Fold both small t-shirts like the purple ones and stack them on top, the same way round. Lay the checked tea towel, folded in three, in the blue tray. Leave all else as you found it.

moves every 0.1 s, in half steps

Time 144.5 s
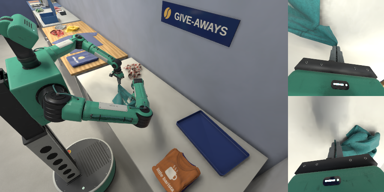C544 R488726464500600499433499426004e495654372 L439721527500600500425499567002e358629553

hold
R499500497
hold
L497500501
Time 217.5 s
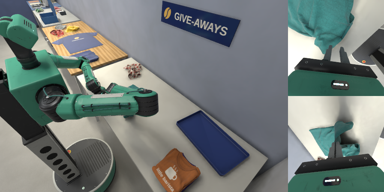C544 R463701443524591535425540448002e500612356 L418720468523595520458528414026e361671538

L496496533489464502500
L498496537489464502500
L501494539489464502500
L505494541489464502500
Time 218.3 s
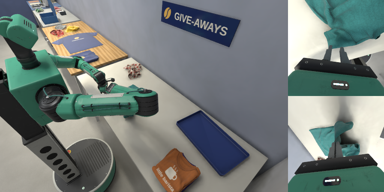C544 R463701443524591535425540448002e500612357 L419718485510599512509511401026e347672543

L506498532490464501500e480498506
L504498527489464502500
L505502522491464504500
L504506519492462505500
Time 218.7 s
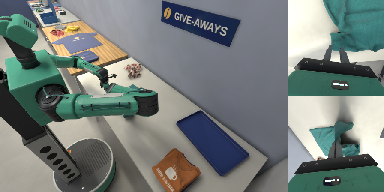C544 R463701443524591535425540448002e500612357 L420719491505600506536504407026e343672543

L503512518494464506500
L502516515494464506500
L501516510495472504500
L500512507496480502500
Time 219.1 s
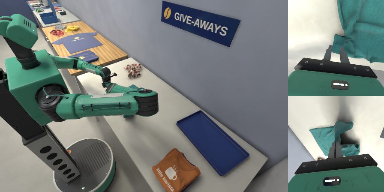C544 R463701443524591535425540448002e500612357 L421722495500600502558502419026e342675542

L501504503497488501500
L500500500500496500500
L498498499
hold
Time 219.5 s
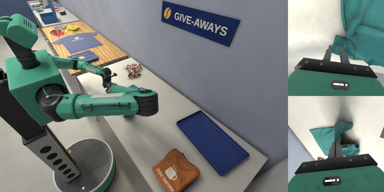C544 R463701443524591535425540448002e500612357 L421723495499600501562501422026e341675542

L498500499500502500508
L497516493500506500500
L496532488500510500500
L495538485500512500500
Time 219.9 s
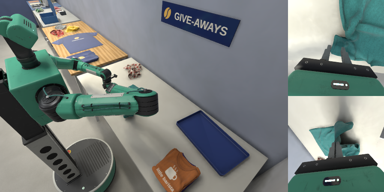C544 R463701443524591535425540448002e500612357 L421726494499600501559501419034e341677541

L496538488500512500500
L495538490501512498500
L495534490501512498500
L496518491
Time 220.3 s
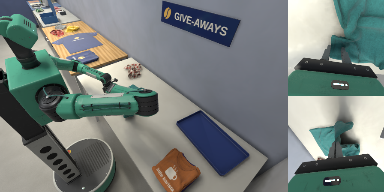C544 R463701443524591535425540448002e500612357 L421735492500600502551501414034e341679539

hold
hold
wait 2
L497502501
L497506501
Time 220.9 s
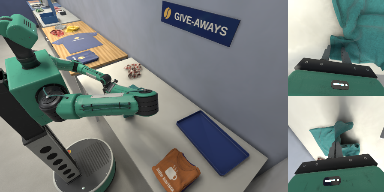C544 R463701443524591535425540448002e500612357 L420736492500600501551501414034e341680539

L498508499
L498506499
L498506499
L497508501
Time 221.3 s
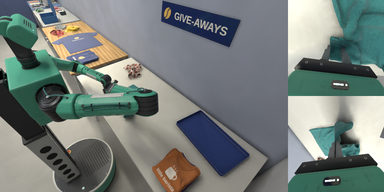C544 R463701443524591535425540448002e500612357 L420737492500600501551501414034e340680538

L497508501
hold
hold
L497508501501500503492
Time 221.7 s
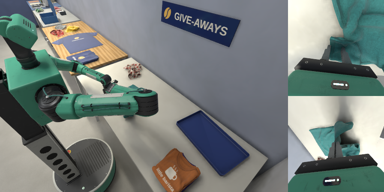C544 R463701443524591535425540448002e500612357 L420737492500600501551501414032e340680538

hold
L497508501502500501492
hold
L494508501502500501492
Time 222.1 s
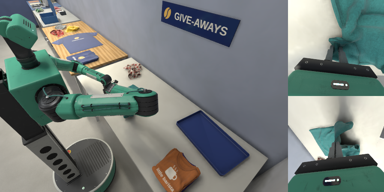C544 R463701442524591535425540448002e500612357 L421737491500600501551501414011e340680538

hold
L496508502500500500495
hold
L494508501502500501497
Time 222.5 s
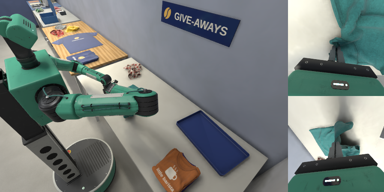C544 R463701443524591535425540448002e500612357 L420737491500600501551500414003e340680538

hold
L497508501
hold
hold
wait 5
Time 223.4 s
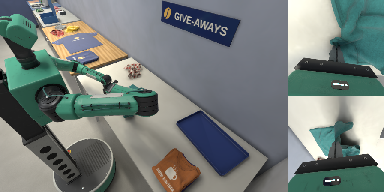C544 R463701443524591535425540448002e500612357 L420737491500600501551501414003e340680538

R510498488498500499500e498492489 L498502499498500499500
R521500475497500498500e498490473 L499494497495500497500e494494506
R526502467495500497500 L502486494491500492500e487492509
R527504465496500495500e497510456 L503480492489500491500
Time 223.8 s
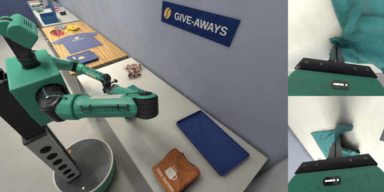C544 R468702437526591532426540447002e500610352 L421735491503600496551495414003e339679539

R521506471494500494500e499520464 L502480494489500491500
R509508482493502496500e501518491 L501482498488500490500
R494514498494502494500e504518524 L496488510488500490500
R479522510494500491500e506518554 L492492521489500491500
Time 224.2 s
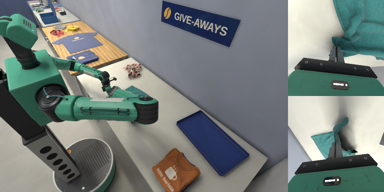C544 R469704435530591528427541445002e500614349 L421732492510599488550484415003e333678541

R467528519494500491500 L484494528489500491500
R459532519494500491500 L478492534489500491500
R458534518495500492500 L476494534490500494500
R458536518497500493500 L473494535492500495500
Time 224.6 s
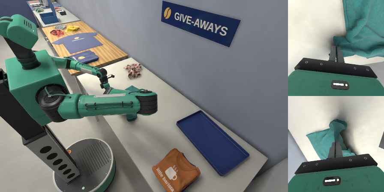C544 R461712439535590525429543444002e501620365 L417731499516597481549475416003e323675544

R458536521499500494500 L475496536494500494500
R458538521499500494500 L476498537496500495500
R458538518500500496500 L476500537495500497500
R456538517500500496500e482540565 L475500539495500497500
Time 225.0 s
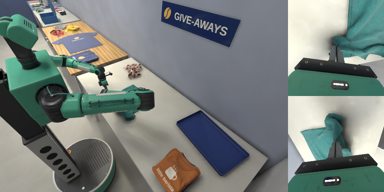C544 R452720444538589524431545443002e499630380 L411731508519595477548471417003e313670546

R454538513500500496500 L471500538
R450538508502498497500 L468502539498500496500
R450536504504498498500 L471504541498500496500
R455530504504500498500 L477502540497500498500
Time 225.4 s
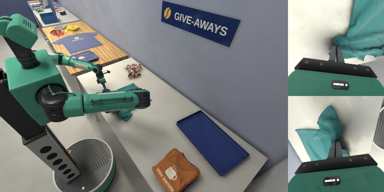C544 R442728446541588526433548444002e494640391 L405732517521595475547468418003e304665547

R463526502504500498500 L480504535
R473522502 L482508529
R482516498503500499500 L485506519
R489510495504500500500 L490504512
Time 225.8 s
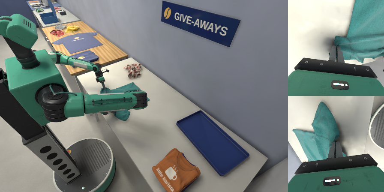C544 R436733447542587527433550445002e490647396 L402733523521594474547467418003e300663547

R494504494
hold
hold
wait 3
L502498497
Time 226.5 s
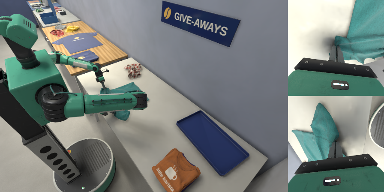C544 R436733447541587528433550445002e490648396 L402734523521594474547467418003e299662547

hold
hold
hold
L498498499502500501522
L497502501503500502500
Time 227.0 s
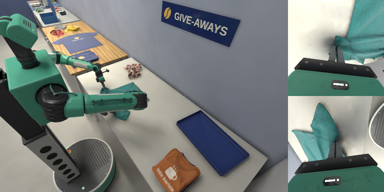C544 R436733447541587528433550445002e490648396 L402734523521595475547468418014e300663547

L498502499503500502500
L498502499503500502500
hold
hold
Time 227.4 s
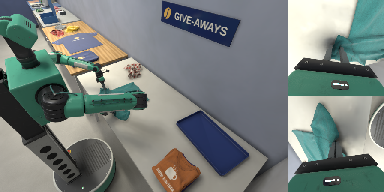C544 R436733447541587528433550445002e490648396 L401735524519595477548470417025e300663547

R499500497
hold
L498496499502500501508
L496490502
L493482507502500501500
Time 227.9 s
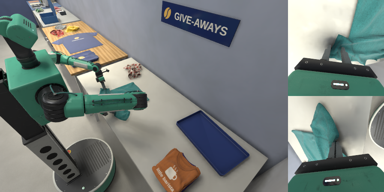C544 R436734447541587528433550445002e490648396 L401733524519596477548471417033e300662547

L490472508503500502500
L492464509507504504500
L506456509510516504500
L523448508511528502500
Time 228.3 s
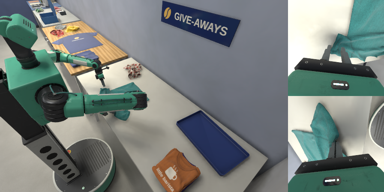C544 R436733447541587528433550445002e490648396 L401725527515597481542476412033e300659548

L544444509513534501500e556492517
L556446512513534501500
L561460513513536501500
L559478512512536500500
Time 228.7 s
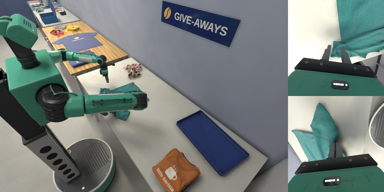C544 R436734447541587528433550445002e490648396 L413716530510599487517485402033e314659551

R499498497 L558488509509536501500
L560492507508536503500
L562492507508536503500
L564492503509538501500
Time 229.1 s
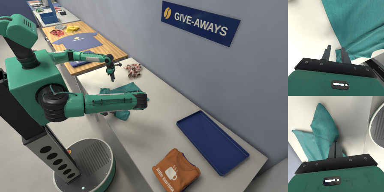C544 R436733447541587528433550445002e490648396 L427714532506599490489491401033e330660551

L565494506509538501500
L566496509509536501500
L567496510508536503500
L566496509508536503500
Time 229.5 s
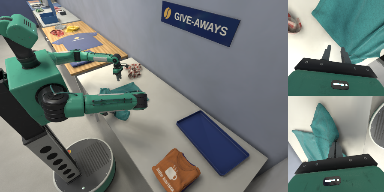C544 R436733447541587528433550445002e490648396 L441714534502600495462496408033e346659549

L565496506509536501500
L564498503509536501500
L566498504507536500500
L565500506506534502500
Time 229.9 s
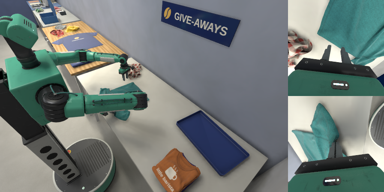C544 R436733446541587528433550445002e490648396 L456714536500600500439500421033e361657545

L561506505504532500500
L558510506503528499500e562488473
L558520506501526498500
L555526507501526498500
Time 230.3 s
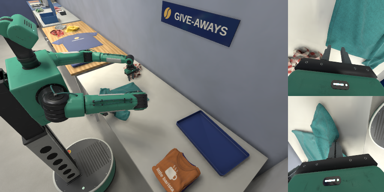C544 R436733446541587528433550445002e490649396 L469718537499600501423500436033e375655539

L544528505500522500500
L531522503501514498500
L513512501501506498500
hold
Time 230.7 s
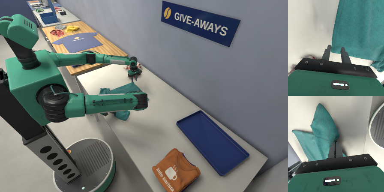C544 R436733446541587528433550445002e490648396 L475722538499600501418500443033e382656533

hold
hold
L495514497
L492530495
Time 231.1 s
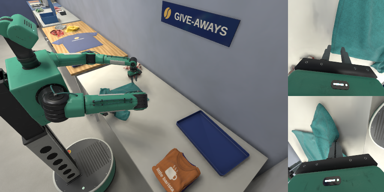C544 R436733446541587528433550445002e490648396 L474725538500600501418500443033e382656533

L493538493
L497538493500498500500
L497540493
L497534493
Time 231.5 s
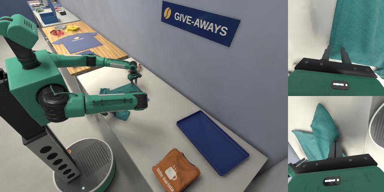C544 R436733446541587528433550445002e490648396 L474733537499600501418500443033e382660531

L499520494
hold
hold
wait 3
L496496500
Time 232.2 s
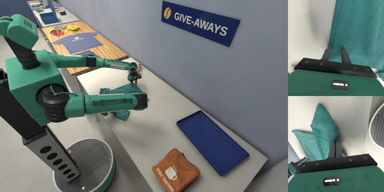C544 R436733446541587528433550445002e490648396 L474735536500600501418500443033e383662530

hold
hold
hold
L498504499
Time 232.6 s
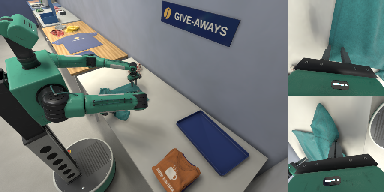C544 R436733446541587528433550445002e490648396 L473735536500600501418500443033e382662530

L498510499
L498512499
L497510501
hold
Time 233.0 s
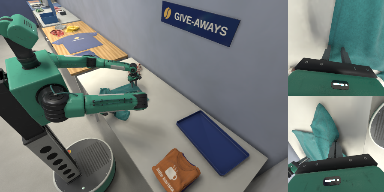C544 R436733446541587528433550445002e490648396 L473737537499600501418500443033e383663529

hold
hold
L497502501501498498492
hold
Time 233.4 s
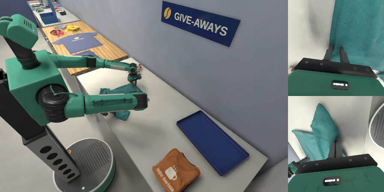C544 R436733446541587528433550445002e490648396 L473737537500600501419500442025e382663529

L497502501500500500492
hold
L498502499500500500492
hold
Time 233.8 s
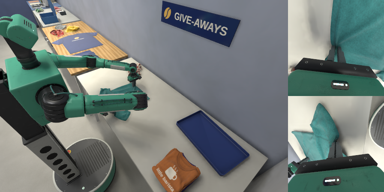C544 R436733446541587528433550445002e490648396 L473737537500600500418500442010e382663529

L498504499501500498496
hold
L497504501500500500497
hold
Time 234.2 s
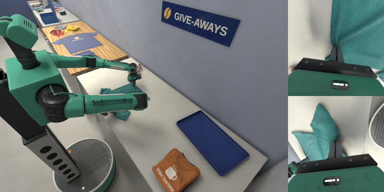C544 R436733446541587528433550445002e490648396 L473737537500600501418500442002e382663530

L498504499
hold
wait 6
L497498501499500502500
L501494503498500503500
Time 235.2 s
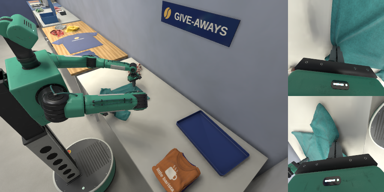C544 R436733446541587528433550445002e490648396 L473737537499600500418499442002e383663529

L504488505497500505500
L507484504496500507500
L510486506496500507500
L510490506496500507500
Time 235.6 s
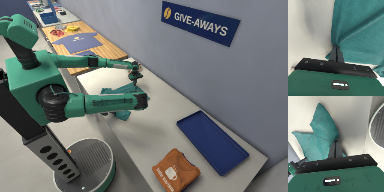C544 R436733446541587528433550445002e490648396 L475735538494600497418493443002e388661526

L509492508496498507500
L511494509494500506500
L516498512494500506500
L512498510496500507500
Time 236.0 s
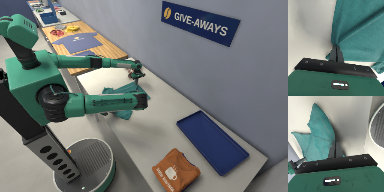C544 R436733446541587528433550445002e490648396 L479735541489599491419486443002e398657517

L505496503498500506500e577462405
L497494498e562470418
Le533484452
L489496495
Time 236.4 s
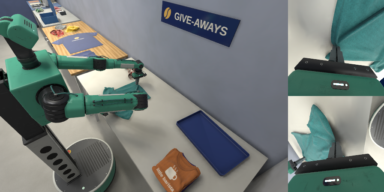C544 R436733446541587528433550445002e490648396 L480734541487599491419484443002e410651502

hold
hold
hold
hold
R498500499500500500518 L497498498501500498522e459520557
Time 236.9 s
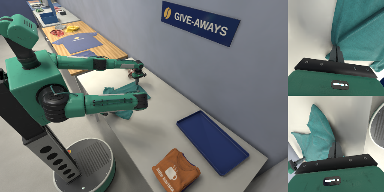C544 R436733446541587528433550445002e490648396 L480735542487599491419484443002e411650500

L493498496503500495500e433534597
R499500502 L483502496503500495500e436530578
L488496497503500492500
R499500497 L492498495503500495500
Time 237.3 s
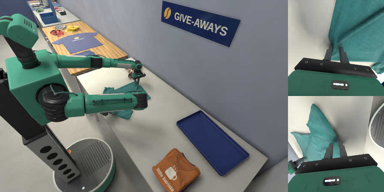C544 R436734447541587528433550445020e490648396 L479735541491599494419489443024e398656517

R501500498 L494498494503500495500
L494498494
hold
hold
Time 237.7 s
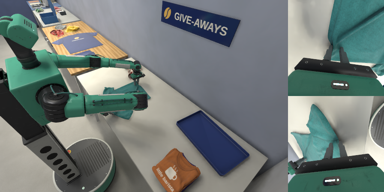C544 R437734447541587528433550445020e490648396 L479735541493600495419492442024e394658521

hold
hold
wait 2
R496498500
hold
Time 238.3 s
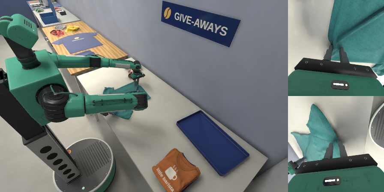C544 R436734447541587528433550445020e490648396 L479735541493600495419491442024e395658521

hold
hold
R495492497 L498490499501500498500
R490484494501500503500 L497480501502500497500
R486474489501500506500 L496470502505500496500
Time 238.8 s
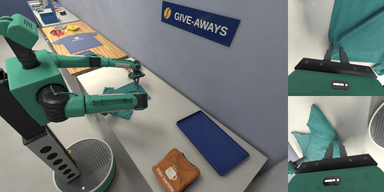C544 R435732446540587528432549445020e490648396 L479733541494600496419493442024e393657522

R484468485498498506500 L497462498506498494500
R485464483494488506500e511462498 L499460490503488495500
R489464484487478506500e513446499 L501462479503478495500
R497464479482472503500 L505464465503474495500
